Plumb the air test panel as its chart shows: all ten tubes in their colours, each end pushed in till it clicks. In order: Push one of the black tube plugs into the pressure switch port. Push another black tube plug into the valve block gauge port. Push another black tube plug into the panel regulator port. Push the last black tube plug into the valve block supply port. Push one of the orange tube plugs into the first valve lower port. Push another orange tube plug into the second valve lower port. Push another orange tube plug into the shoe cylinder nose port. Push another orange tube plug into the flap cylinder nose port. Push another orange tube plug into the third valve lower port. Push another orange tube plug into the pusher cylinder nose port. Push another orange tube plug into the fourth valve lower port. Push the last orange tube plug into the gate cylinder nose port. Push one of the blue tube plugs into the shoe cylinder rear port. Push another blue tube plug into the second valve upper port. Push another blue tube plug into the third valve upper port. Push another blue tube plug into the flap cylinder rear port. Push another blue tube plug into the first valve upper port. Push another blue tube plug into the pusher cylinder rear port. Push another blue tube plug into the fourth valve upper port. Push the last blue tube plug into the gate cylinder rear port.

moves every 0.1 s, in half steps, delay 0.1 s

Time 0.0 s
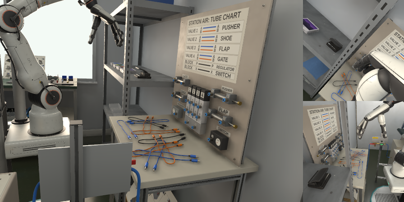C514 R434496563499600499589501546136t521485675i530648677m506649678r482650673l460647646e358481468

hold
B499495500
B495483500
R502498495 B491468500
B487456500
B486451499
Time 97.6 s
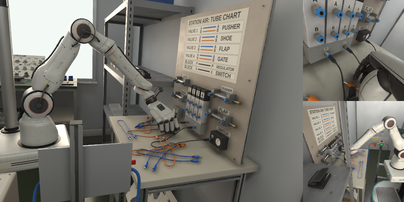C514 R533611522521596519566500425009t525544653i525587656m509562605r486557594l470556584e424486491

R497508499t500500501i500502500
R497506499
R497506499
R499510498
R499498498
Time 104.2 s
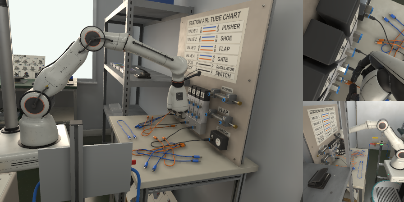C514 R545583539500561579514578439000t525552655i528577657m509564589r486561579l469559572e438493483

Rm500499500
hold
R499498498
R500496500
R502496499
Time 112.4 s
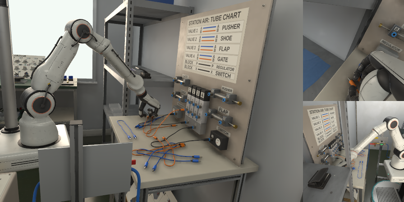C514 R501611583489598519591502542004t525548653i526585655m509562603r486558592l470556582e418486498

R491498499
R489502500i499503501
R489504498t500499500i499503501
R501498497
R506500498
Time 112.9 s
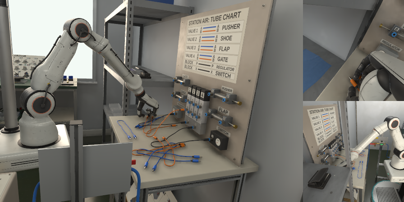C514 R500611583490598519591501542010t524544655i525589656m509561605r486557594l470555585e417485497

hold
Ri500499500
hold
hold
hold
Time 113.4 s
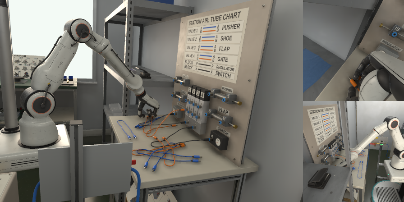C514 R500611583489598519591502542010t524544655i525590657m509561605r486557594l470555585e417485498

hold
R497498497
R492498497
R489496498
R489496500
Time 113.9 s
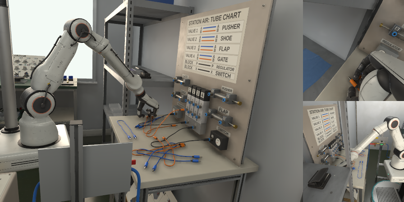C514 R499611583489598519591502542010t524544655i525590657m509561605r486557594l470555585e417485497

R489498500
R489498498
R489498498
R489498498
R491502499
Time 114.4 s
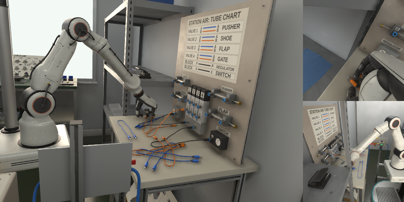C514 R497611583490598519591502542010t524544655i525590657m509561605r486557594l470555585e415484497

R496506500
R499510498501500502500
R499510498
R499508496
R499508496
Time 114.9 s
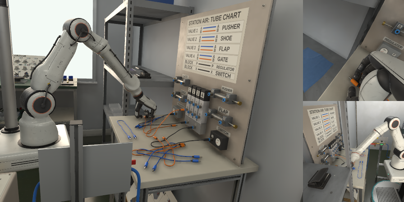C514 R496613583489597519591502542010t525544655i525589656m509561605r486557594l470555585e416485498

R499512496
R499498498
hold
hold
R497498497
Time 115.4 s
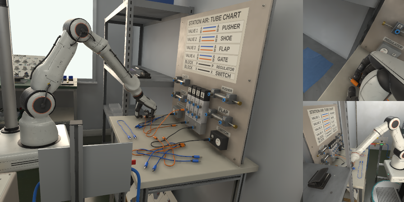C514 R496613583489597519591502542010t525544655i525589656m509561605r486557594l470555585e416485498

hold
hold
hold
Rt499503500i500497500
R499500498t500505500i501495500
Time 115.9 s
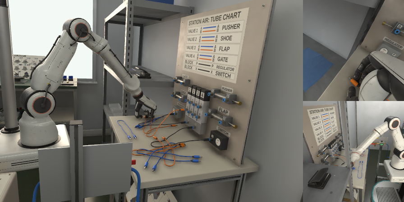C514 R496613583489597519591502542009t524545655i525589657m509561605r486557594l470555585e416485498

Ri501495500
Rt500503500i500495500
R499502498t500502500i500495500
Rt500502500i501495500
R499500496t500503500i501495500
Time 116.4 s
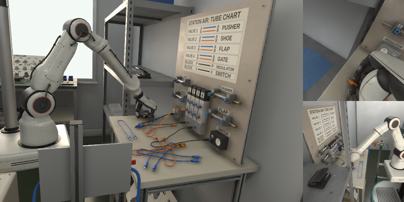C514 R496613583489597519591502542000t525550654i526581656m509561605r486557594l470555585e416485498

Rt500501499i500498499m500500499r500500499l500500499
Rt501507496i501493495m500500496r500500496l500500497
R499502498t501512494i502488493m500499495l501500496
Rt501513494m500500495r500500496l501501496
Rt501509497i502492497m500500495r500500496l501501496
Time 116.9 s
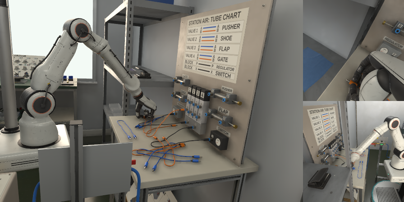C514 R496614583489597519591502542000t525552653i526578655m509561600r486557590l470556581e416485498

R497500499t502510496i502491496m500500495r500500496l501501496
Rt502512495i502489495m500500496r500501496l500501497
Rt502513494i502488493m500500496r499501496l500501497
Rm500500496r499501496l500501497
Rt502514494i502487493m500501496r499501496l500501497
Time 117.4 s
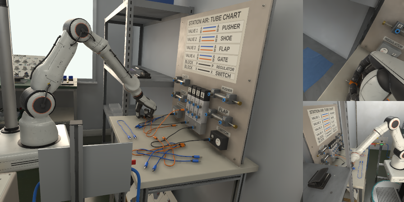C514 R496613583489597519591502542000t525553653i528578655m509561593r486558583l470558575e416485498

Rl500501497
Rm500502498r500502498l500501498
R499498498
R499490498
R502480495500502500500m500501499r499502499
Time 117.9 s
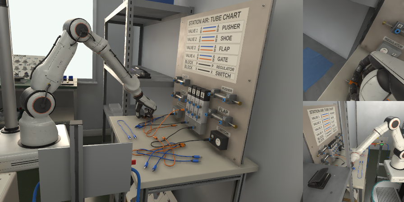C514 R496613583489597519591502542000t524553653i528578656m509564590r486560580l469559572e416485498

R507466491501506504500t502509496i500491496
R513456482503512507500t502505498i500495498r500501498
R521450471504522511500t502506498i500494498r500501499
R531450458508530516500t502508497i501492496
R538454447510538522500t502507497i501493496
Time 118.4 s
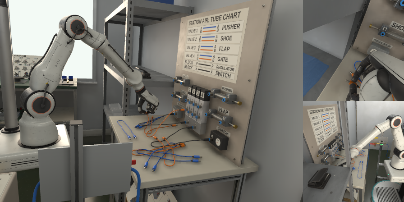C514 R501602577484595525596509527000t525553654i526578657m509564589r486561579l469559572e413482492

R543454439511544524500t502508497i502492496
R544452436511546524500t502510496i502491495
R543450434511546524500t502511495i502489494
R543442432514548525500t502512494i502488493
R543436432513546523500t502514493i502487492
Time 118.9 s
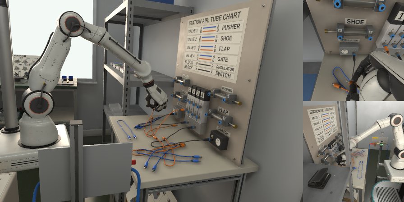C514 R513588561479586546594531486000t525553654i526578656m509564589r486562579l469559572e413480485

R546434431512546521500
R548438428512546521500t503515493i503486492
R548452430513544523500
R546466431513544523500
R543484432512544525500
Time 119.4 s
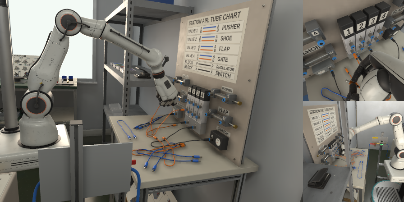C514 R525574546485576563574551456000t525553654i527578656m509564589r486562579l469559572e414479481

R540498436513544529500
R539512440515544528500
R538520443515542528500
R538526453512536525500
R538530464510530522500
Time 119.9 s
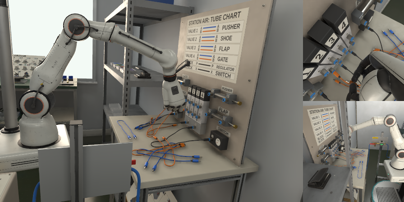C514 R538576529497563577532574441000t525553654i527578656m509564589r486562579l469559572e427485477

R533530481508520514500
R529526491503512507500
R519518499501504502500
R511510500500502500500
R504504500t503513494i502487494
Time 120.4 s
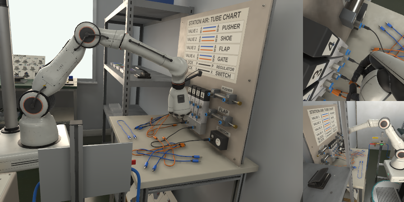C514 R546582527500560580519578441000t525553654i527578656m509564589r486562579l469559572e435490477

Rt502508496i501492496
Rt502506497i500493497
hold
Ri501494497
hold
